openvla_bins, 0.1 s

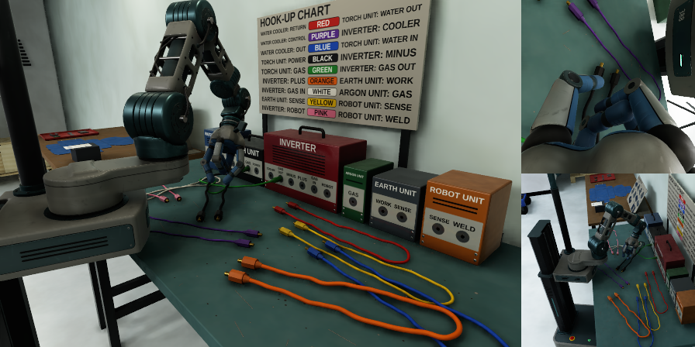R -119 13 969, -17 93 -32, -95 -7 30, 26, tips 0 -22 158, -14 0 124, 0 22 157, 24 0 96. Base. Camera 391, -2 -96 -28

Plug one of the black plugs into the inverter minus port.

129 130 130 128 128 128 41 128 128 128 128 128 128 128 128 128 128 128 128 128 128 128
